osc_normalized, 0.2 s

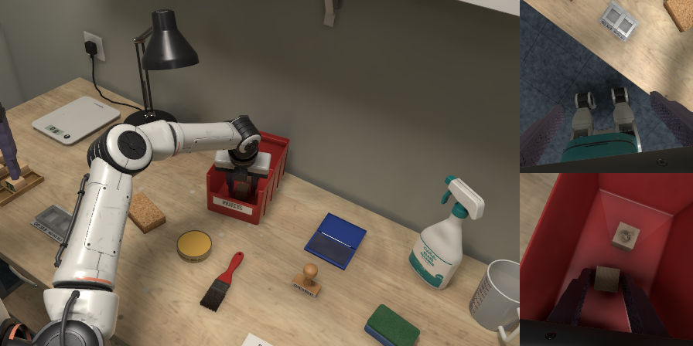R 562 -593 913, 33 -12 -94, -35 -93 -1, 47. L 367 -69 1195, 0 0 -100, 0 -100 0, 128. Camera -269 -367 1713, 72 -23 -65, -23 -97 9

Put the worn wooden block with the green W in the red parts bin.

[-0.042, 0.013, 0.117, 0.000, 0.000, 0.000, 0.26, 0.000, 0.000, 0.000, 0.000, 0.000, 0.000, -1.00]
